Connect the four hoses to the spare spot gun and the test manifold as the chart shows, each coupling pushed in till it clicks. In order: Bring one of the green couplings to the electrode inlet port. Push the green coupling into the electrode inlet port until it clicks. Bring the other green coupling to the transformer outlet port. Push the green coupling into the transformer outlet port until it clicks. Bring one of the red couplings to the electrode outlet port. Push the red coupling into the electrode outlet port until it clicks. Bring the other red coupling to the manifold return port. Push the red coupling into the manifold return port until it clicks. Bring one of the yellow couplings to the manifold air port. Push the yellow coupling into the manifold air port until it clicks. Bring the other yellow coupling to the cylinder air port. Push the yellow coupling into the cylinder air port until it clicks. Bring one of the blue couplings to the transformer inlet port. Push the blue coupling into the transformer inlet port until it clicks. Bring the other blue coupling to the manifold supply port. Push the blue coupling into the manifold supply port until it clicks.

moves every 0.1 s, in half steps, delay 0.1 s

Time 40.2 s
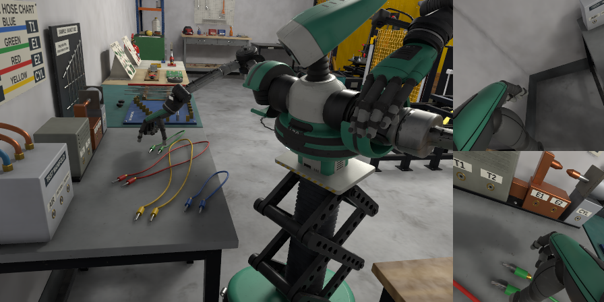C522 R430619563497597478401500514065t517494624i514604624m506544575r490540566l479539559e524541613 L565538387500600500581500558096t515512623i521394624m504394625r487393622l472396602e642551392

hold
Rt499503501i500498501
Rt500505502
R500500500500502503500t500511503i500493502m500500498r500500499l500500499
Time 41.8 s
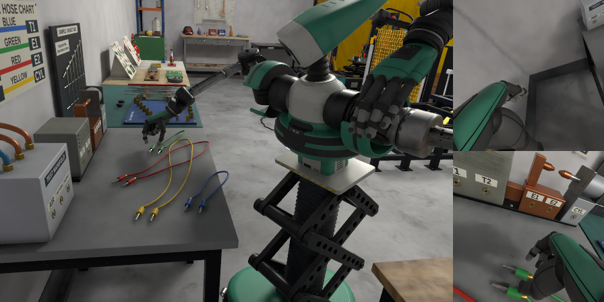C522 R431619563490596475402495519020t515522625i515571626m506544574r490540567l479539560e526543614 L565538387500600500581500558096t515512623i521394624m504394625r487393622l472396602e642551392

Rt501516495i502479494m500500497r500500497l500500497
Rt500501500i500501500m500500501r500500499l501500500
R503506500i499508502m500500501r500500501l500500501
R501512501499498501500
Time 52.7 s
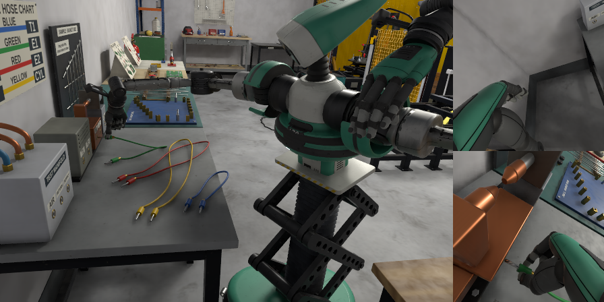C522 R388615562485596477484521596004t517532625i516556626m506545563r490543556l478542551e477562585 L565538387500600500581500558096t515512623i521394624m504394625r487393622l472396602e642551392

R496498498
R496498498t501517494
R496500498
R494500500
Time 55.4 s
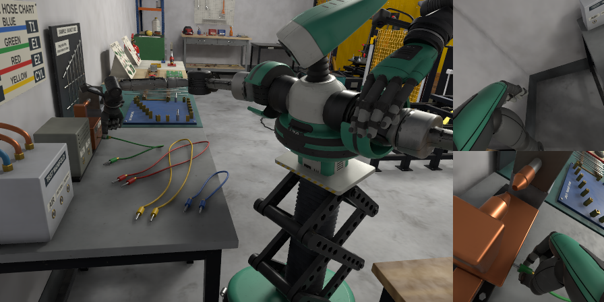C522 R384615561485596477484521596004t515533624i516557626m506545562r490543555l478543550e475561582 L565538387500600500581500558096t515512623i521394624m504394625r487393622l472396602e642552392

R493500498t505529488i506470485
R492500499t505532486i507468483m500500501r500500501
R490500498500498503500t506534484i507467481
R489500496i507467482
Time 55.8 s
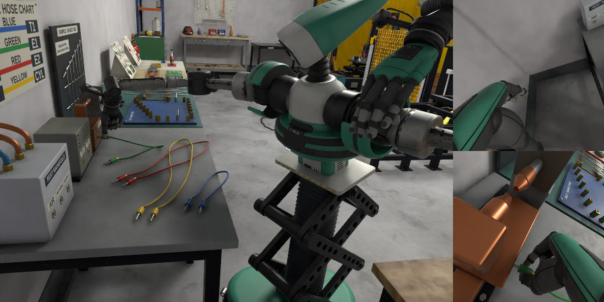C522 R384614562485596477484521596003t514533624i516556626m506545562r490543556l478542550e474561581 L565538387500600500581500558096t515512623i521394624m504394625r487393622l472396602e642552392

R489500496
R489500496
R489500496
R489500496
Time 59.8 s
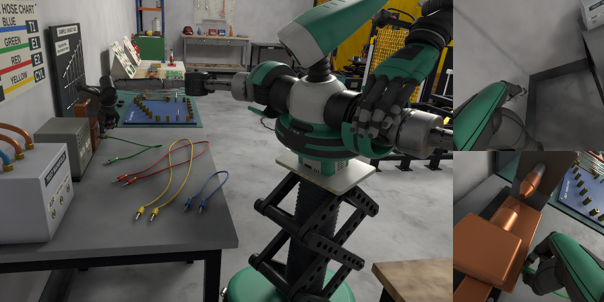C522 R381614561484596477489521597002t508534623i516556626m506546563r490543556l478542550e472562576 L566538387500600500581500558096t515512623i521394624m504394625r487393622l472396602e642552392

R488504495500506503500
R489504496499506501500t512535483
R487504498499506501500i508464479
R486504496500506500500
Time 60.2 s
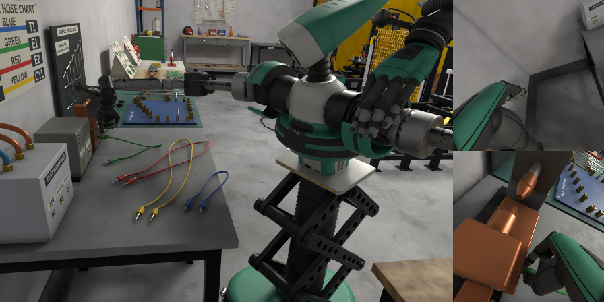C522 R381614561482596478493521598001t507534623i516556626m506546563r490543556l478542550e471562575 L566538387500600500581500558096t515512623i521394624m504394625r487393622l472396602e642552392

Rt512534484
R489506496500500503500
R489506496
hold
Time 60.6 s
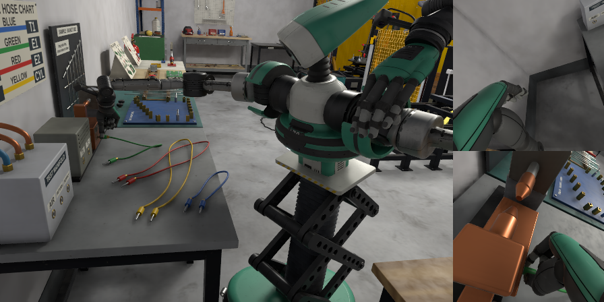C522 R380614561482596479497521598001t506535623i516556626m506546563r490543556l478542550e471562574 L566538387500600500581500558096t515512623i521394624m504394625r487393622l472396602e642552392

R486504496
hold
hold
hold
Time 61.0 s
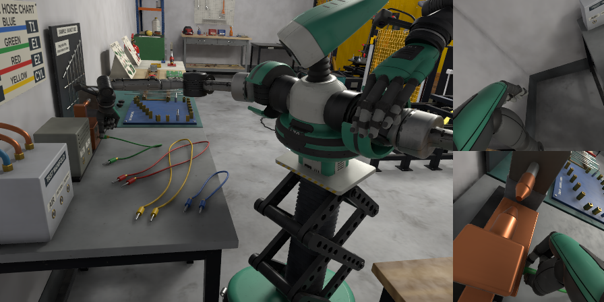C522 R380614561482596479497521598001t506535623i516556626m506546563r490543556l478542550e470562574 L566538387500600500581500558096t515512623i521394624m504394625r487393622l472396602e642552392

R496504498500500500500t507520494i504479491
R496506498t501502500i501498500
R493506498499498501500t500499500i500501500
Rt501499500i500501500
Rt501499499i499501499
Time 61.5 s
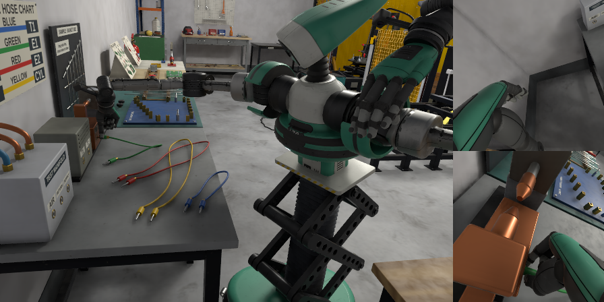C522 R380614561481596479497521598004t504533623i516558626m506546563r490543556l478542550e470562574 L565538387500600500581500558096t515512623i521394624m504394625r487393622l472396602e642552392

Rt501498499i500502499
Rt504495500i499506499m500500502r500499502l500499501
Rt508495501i499507499m500498507r500498506l501498505
Rt507499502i499504500m500499504r500499504l501499504
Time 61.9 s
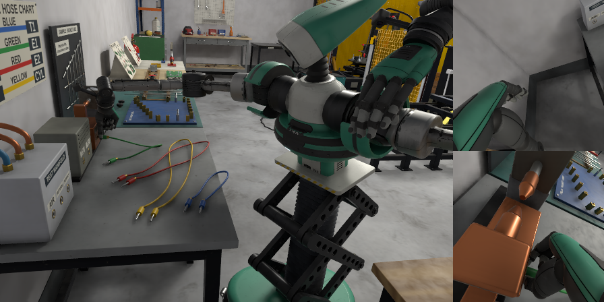C522 R379615560481596479497521598009t506530623i516561625m506546563r490543556l478541551e470562574 L565538387500600500581500558096t515512623i521394624m504394625r487393622l472396602e642552392

Rt505502501i500501500m500499506r500497504l500500504
Rm500500505r500498504l501499504
R501498501i500499500m500500505l501499504
Rt501500500
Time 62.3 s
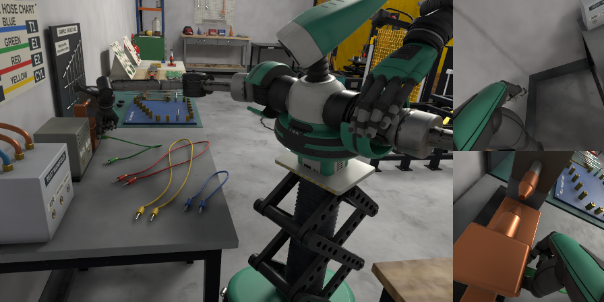C522 R379615561481596479497521598011t514529624i515565625m507544571r490540563l478540556e471562574 L565538387500600500581500558096t515512623i521394624m504394625r487393622l472396602e642552392

Rt501500500r500501502
Ri500499500l500500501
hold
R503500500500500503500
R508502501501500507500
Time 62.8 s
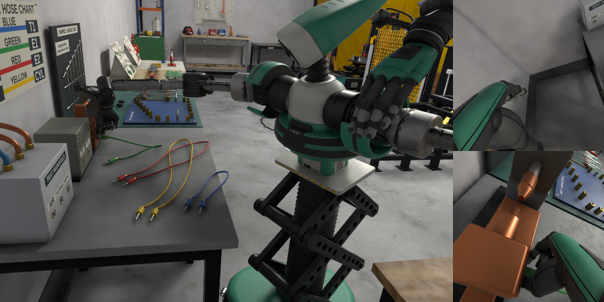C522 R380614561481596479497521598010t515529624i515564625m507544574r490540566l479539559e471562574 L565538387500600500581500558096t515512623i521394624m504394625r487393622l472396602e642552392

R513502502502498511500t500502500i500498500
R515500502502496517500t501506499i501494499m500500499r500500498l500500499
R517500504502496520500t501511497i502490497m500500497r500500497l501500497
R520500504502496520500t500499500i500502500m500500501r500500501l501500500
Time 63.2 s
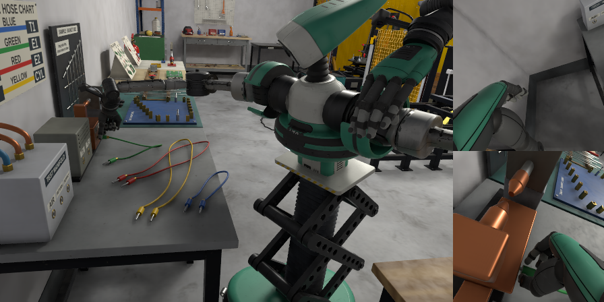C522 R382615561473594479493520598008t515530624i515562625m507544573r490540566l479539559e474562581 L565538387500600500581500558096t515512623i521394624m504394625r487393622l472396602e642552392

R520502504503498519500i499505501r500500502l500500501
R521502506503498519500
R520500504502496520500
R517500501500496518500t499501500
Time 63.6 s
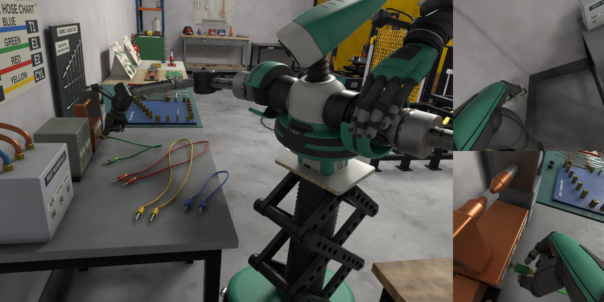C522 R385615562460590481489516598010t516529624i515563625m507544574r490540566l479539559e480561589 L565538387500600500581500558096t515512623i521394624m504394625r487393622l472396602e642552392

R514500501501498513500
R511500501501498510500
R507500499
hold
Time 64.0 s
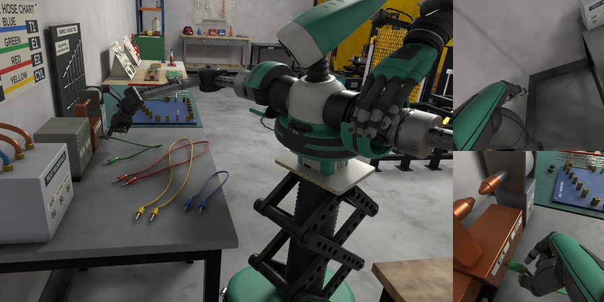C522 R388615562451585480485514598009t515530624i515564625m507544574r490540566l479539559e485560594 L565538387500600500581500558096t515512623i521394624m504394625r487393622l472396602e642552392

R503500500500500500500
hold
hold
Rt500505500i500496500
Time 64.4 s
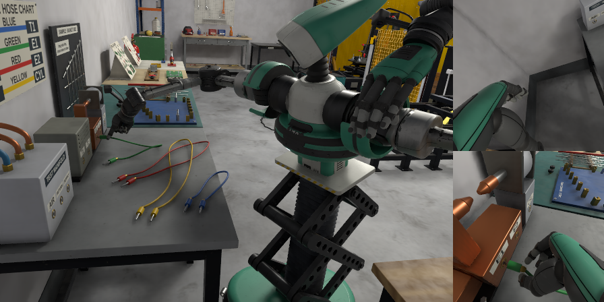C522 R389615562450584480484514598009t515530624i515564625m507544574r490540566l479539559e485559595 L565538387500600500581500558096t515512623i521394624m504394625r487393622l472396602e642552392

hold
Rt500505500i500495500
Rt500504500i500495500
Rt500499500i500495500
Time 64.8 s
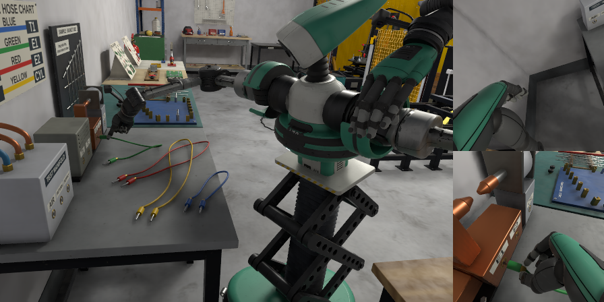C522 R389615562450584480484514598002t515534625i516559625m507544574r490540566l479539559e485559595 L565538387500600500581500558096t515512623i521394624m504394625r487393622l472396602e642552392

Ri501495500
R499500501t501505499i501496499
Rt501511497i501492497m500500497r500500498l500500498
Ri501493497r500500497l501500497
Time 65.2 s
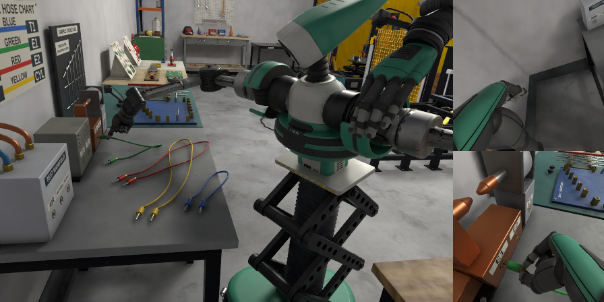C522 R389615562450584480484514598001t515534625i516556626m507544574r490540566l479539559e485559595 L565538387500600500581500558096t515512623i521394624m504394625r487393622l472396602e642552392

Rt501511497m500500497r500500497
Ri501492497m500500497r500500497l501501497
Rm500500497r500500497
Rt502511497i502490497m500500497r500500497l500500498
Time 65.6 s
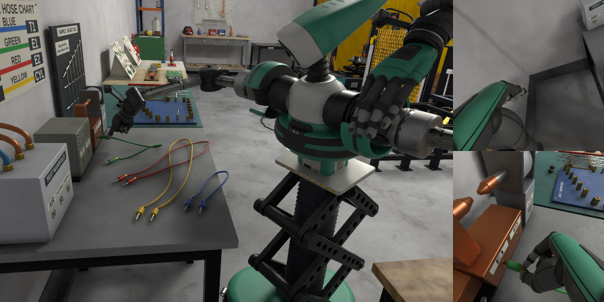C522 R389615562450584480484514598000t514535624i516556625m507544570r490540562l479540555e485559595 L565538387500600500581500558096t515512623i521394624m504394625r487393622l472396602e642552392

Rt502512497m500500497r500500497l500500498
Rt502513496i502489496m500500497l500500498
R497500500t502516495i502486495m500500497r500501497l500501498
R496500501t502518494i502484494m500500497
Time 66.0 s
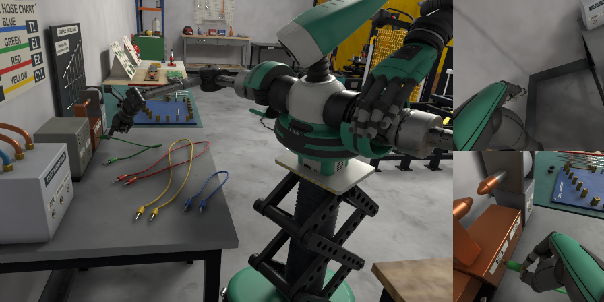C522 R389615562450584480485514598000t514536625i516556626m507544566r490540559l479540553e485559595 L565538387500600500581500558096t515512623i521394624m504394625r487393622l472396602e642552392

R494500500t503519493i503483493l500501499
R493500498t503518494m500501498r499501499l500501499
R492502499t502513496i502489496m500501500r499502499
R490502498t502509498i501493498m500500502r500501501l500500501
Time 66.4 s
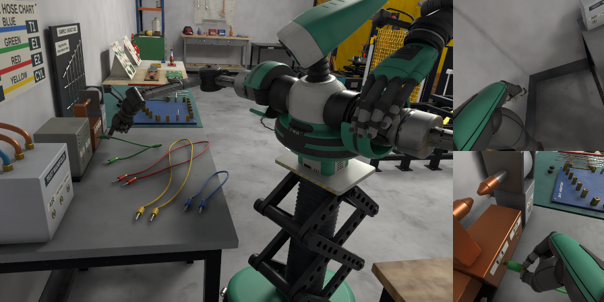C522 R388615562450584481485514598000t514536625i516555626m507545563r490542557l478541551e485559595 L565538387500600500582500558096t515512623i521394624m504394625r487393622l472396602e642552392

R490502498t502510497i501492497m500499503r500500503l500499503
R489502499t503512497i502490497
R489502499t504513496i502489496
R489502499t505514496i502488496l501500500
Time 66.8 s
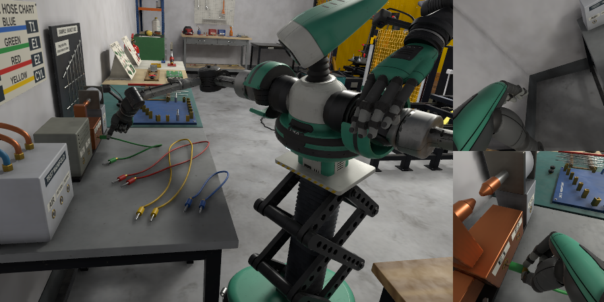C522 R388614562450584480485514598000t511535625i516556626m507544566r490542559l478541554e485560594 L565538387500600500581500558096t515512623i521394624m504394625r487393622l472396602e642552392

R487502498t505515495i502487495r500500499
R486504499
R485504498t505510498i501492498
R482504497
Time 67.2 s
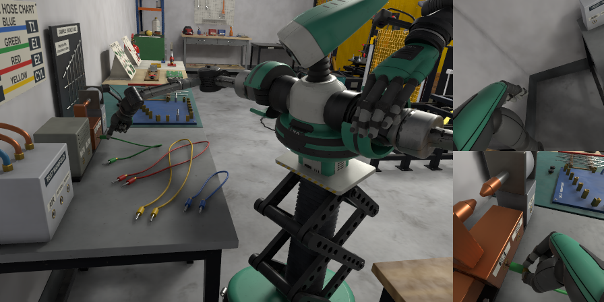C522 R387614562450585481485514598000t510535624i516555626m507544566r490542559l479541554e484560594 L566538387500600500582500558096t515512623i521394624m504394625r487393622l472396602e642552392

Rm500500502r500500501l500500501
R497504500500500500500
R499506499500500500500t507512497i502490497r500499502
hold
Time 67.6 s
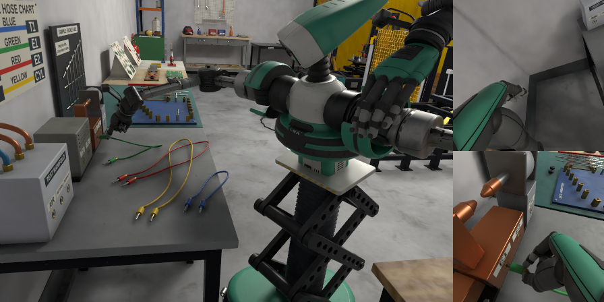C522 R387614562450585481485514598000t510535625i516556626m507544568r490542560l479541554e484560594 L565538387500600500581500558096t515512623i521394624m504394625r487393622l472396602e642552392

hold
hold
hold
hold
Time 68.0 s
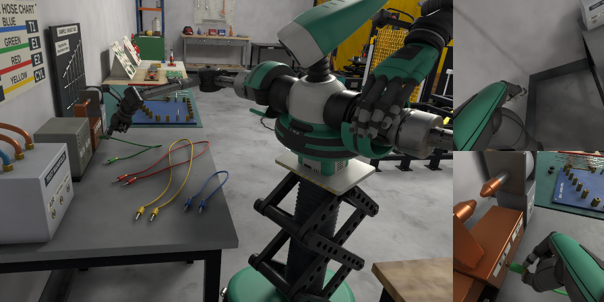C522 R387614562450585481485513598000t510535625i516556626m507544568r490541561l479541555e484560594 L565538387500600500581500558096t515512623i521394624m504394625r487393622l472396602e642552392

R499506499500498503500m500500501l500499501
R503506500t506508498i501494498m500499502r500500501
R503508500t505502499i500501499m499499504r500500502l501499503
R499508499t503498499i499505499m499500505r500501503l501499504
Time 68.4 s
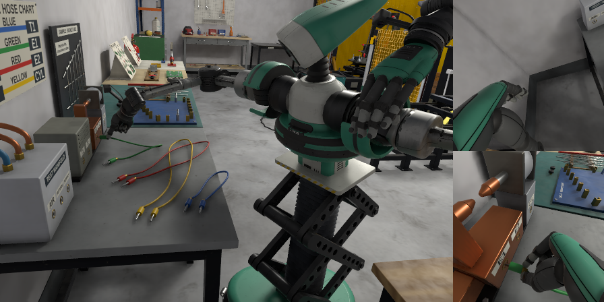C522 R388614562449584480484513598000t512535625i517556626m507543570r490541562l478540556e485560595 L565538387500600500581500558096t515512623i521394624m504394625r487393622l472396602e642552392

R497508500i499506499r500500503
Rt503498500l500500502
Rr500499501
Rt501500500i500499500r500499501
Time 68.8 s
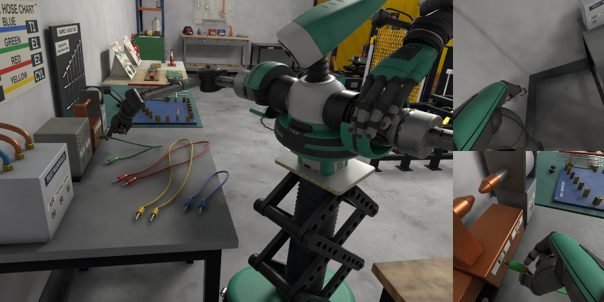C522 R387616562449584480484513598006t515532624i516561625m506544574r490541565l479539559e485560594 L565538387500600500581500558096t515512623i521394624m504394625r487393622l472396602e642552392

Rt500501500i500497500
hold
Rt500501500i500497500
Ri500497501
Ri500497501
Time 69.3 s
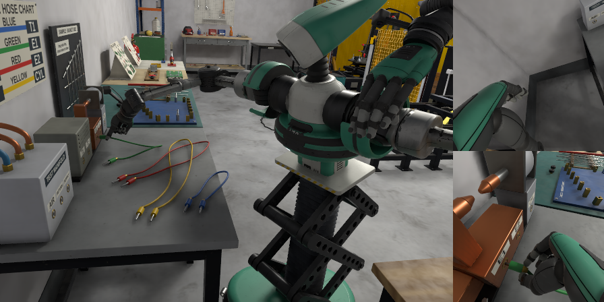C522 R387616562449584480484513598004t515532625i516558625m506544574r490540566l479539560e485560594 L565538387500600500581500558096t515512623i521394624m504394625r487393622l472396602e642552392

Ri500495500
Rt501504499i501496498
Rt501509498i502492497m500500498r500501498l500500498
Rt501510497m500500497r500500497
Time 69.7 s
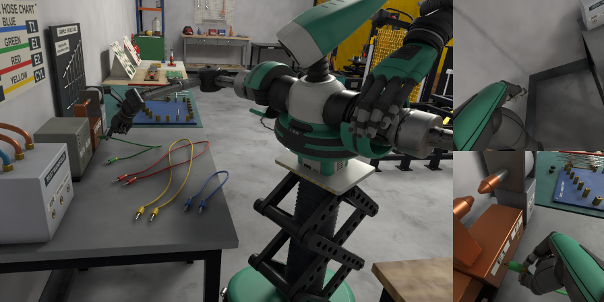C522 R387616562449584480484513598004t515531625i516556626m506544574r490540566l479539560e485560594 L565538387500600500581500558096t515512623i521394624m504394625r487393622l472396602e642552392

Rm500500497r500500497l501500497
Ri501492497m500500497r500500497
Rm501500497r500500497l501501497
Rt500507498m501500497r500500497
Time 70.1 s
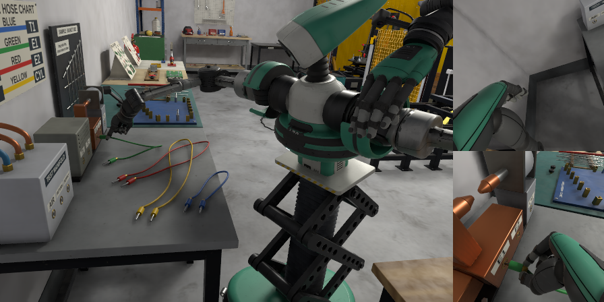C522 R388616562449584480484513598001t515533624i517556626m506544571r490540562l479539557e485560594 L565538387500600500581500558096t515512623i521394624m504394625r487393622l472396602e642552392

R497498500
R494498500m500500497r500501497l500500498
R493498498t501509498i501491497m500500497
R493500498t502511497i502490496m500500497l500501498
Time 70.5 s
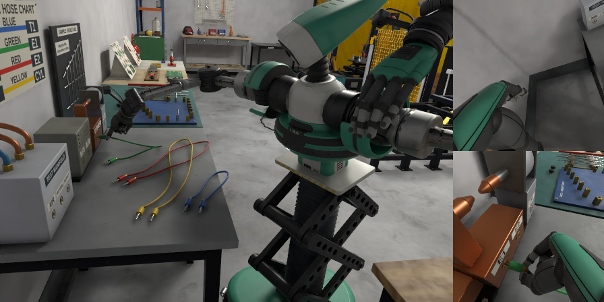C522 R387616562450584480484513598002t514533624i516555625m507544567r490540559l479540554e485560594 L565538387500600500581500558096t515512623i521394624m504394625r487393622l472396602e642552392

R493500498t502512497i502488496m500500497r499501499
Rt503514496i503486495m500501498r499501499l500501499
R492500499t503515495i503484494
Rt503517495i503483493r500501499
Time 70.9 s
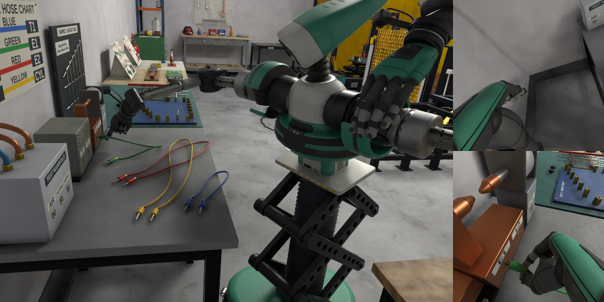C522 R387616562450584481484513598001t514534624i517556626m507545563r490542557l479541552e484560594 L565538387500600500582500558096t515512623i521394624m504394625r487393622l472396602e642552392

R490498498t503517494l500501499
Rr500501499
Rt504517494
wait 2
R490500498t505521493i504479491
R486500496t505522492i504478490
R485500498
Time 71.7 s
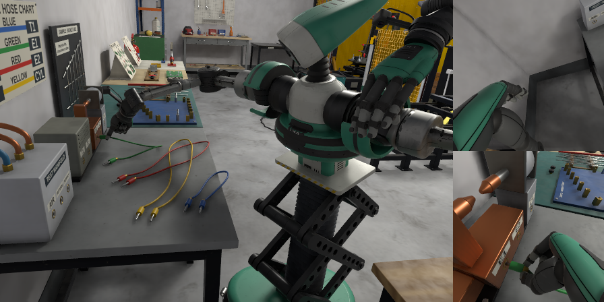C522 R387616562450584481485513598001t514534624i516555625m507545563r490543556l478542551e484560594 L565538387500600500581500558096t515512623i521394624m504394625r487393622l472396602e642552392

hold
R483500496t503522492
hold
hold
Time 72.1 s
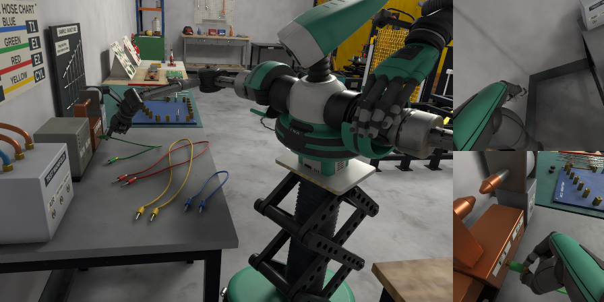C522 R387616562450584481485513598001t513534624i516555625m507545563r490543556l478542551e484560593 L566538387500600500581500558096t515512623i521394624m504394625r487393622l472396602e642552392

R483500496
hold
R483500496
R486500496
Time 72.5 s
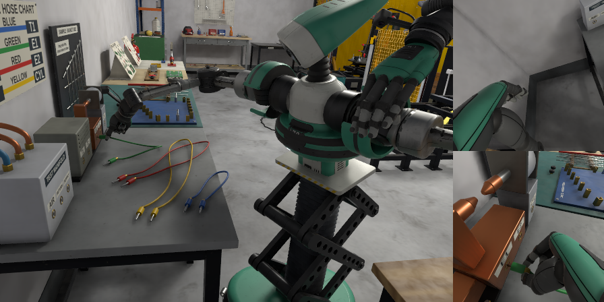C522 R386615562450584481485513598001t510534624i517555626m507545563r490543556l478542551e483560593 L566538387500600500581500558096t515512623i521394624m504394625r487393622l472396602e642552392

R486500496t509522492
R486500496
R486500496
R485500495
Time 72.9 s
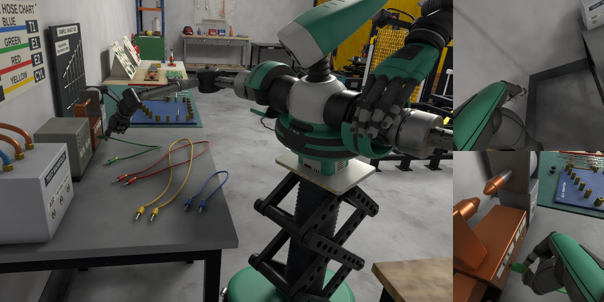C522 R385616562450584481485513598001t509534624i517555626m507545563r490543556l478542551e483561592 L566538387500600500581500558096t515512623i521394624m504394625r487393622l472396602e642552392

R485500495
R486500496
hold
hold
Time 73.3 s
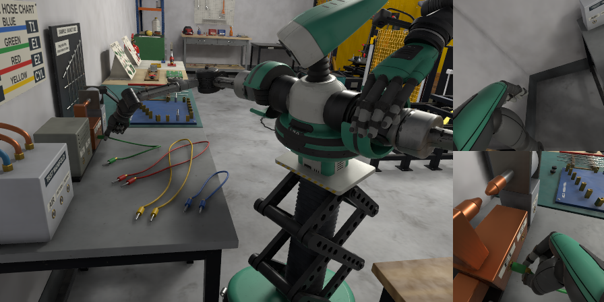C522 R384615561450584481485513598001t509534624i517555626m507545563r490543556l478542551e483561592 L566538387500600500581500558096t515512623i521394624m504394625r487393622l472396602e642552392

R487500498
R486500496
R485500495t511522492
R485500495
R486500496
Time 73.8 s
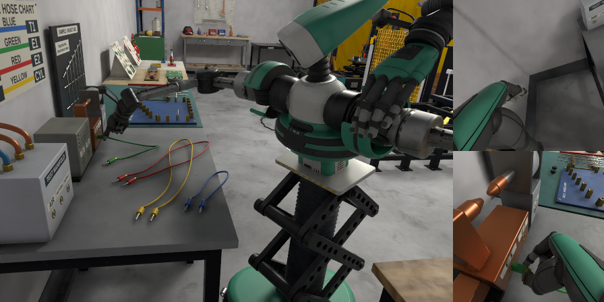C522 R384616561450584481485513598001t510534624i517555626m507545563r490543556l478542551e482561592 L566538387500600500581500558096t515512623i521394624m504394625r487393622l472396602e642552392

R486500496
R486500496
R485500495
R483500496
Rt508522492
R483500496
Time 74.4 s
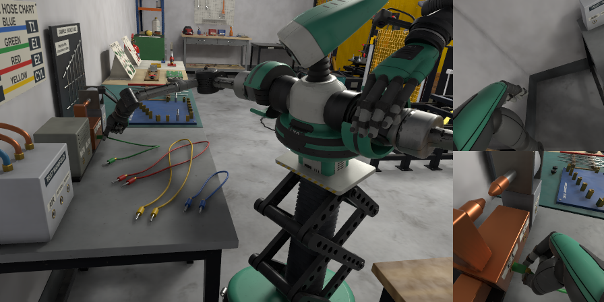C522 R383615561450584481485513598001t509534624i517555626m507545563r490543556l478542551e482561591 L566538388500600500582500558096t515512623i521394624m504394625r487393622l472396602e642552392

hold
R483500496
hold
R483502496
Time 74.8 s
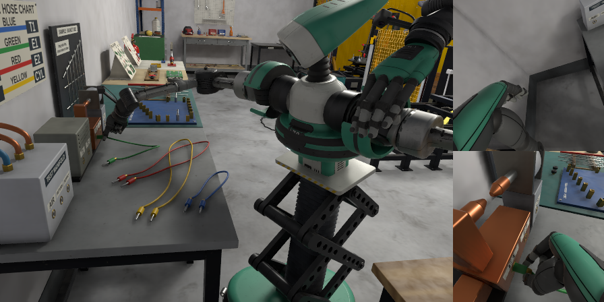C522 R383615561450584481485513598001t507534623i517556626m507545563r490543556l478542551e481561591 L566538387500600500581500558096t515512623i521394624m504394625r487393622l472396602e642552392

R483502496
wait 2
R486502496
R492502497
R499502499
R501502499
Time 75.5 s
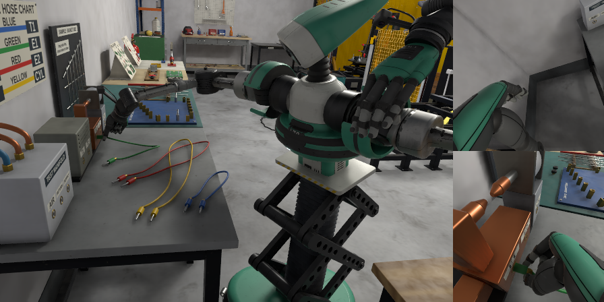C522 R383615561450584481485513598001t507534623i517556626m507545563r490543556l478542551e481561591 L566538387500600500581500558096t515512623i521394624m504394625r487393622l472396602e642552392

R504500499t509522492
R507500499
R507500499t506518494i502480491m500500499
R508500501t505516495i502482493
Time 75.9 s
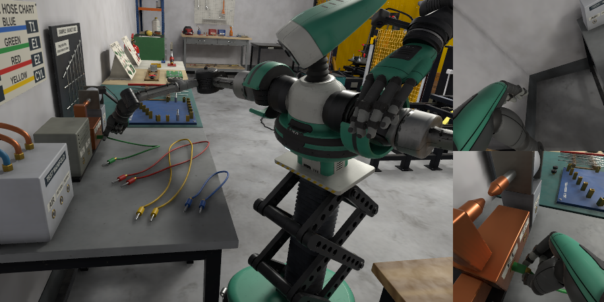C522 R383616561449584480484513598001t510534624i517556626m507545563r490543556l478542551e482561592 L565538387500600500581500558096t515512623i521394624m504394625r487393622l472396602e642552392

R506498500t504518494i500480491
R501498499t503521492i499478489
Rt503522492i502476489
hold
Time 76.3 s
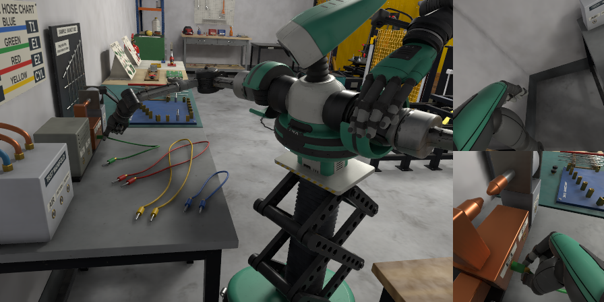C522 R384616561449584480484513598001t511534624i517556626m507545562r490543556l478542551e483561592 L565538387500600500581500558096t515512623i521394624m504394625r487393622l472396602e642552392

Rt506522492
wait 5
Rt505520493i504479491m500500501r500500501l500499501
Rt504510497i502491496m500498504r500498503l501498503
Rt503498500i499505499m500497507r500498505l501498506
Rt503494501i499510500m499499510r500498508l501498507
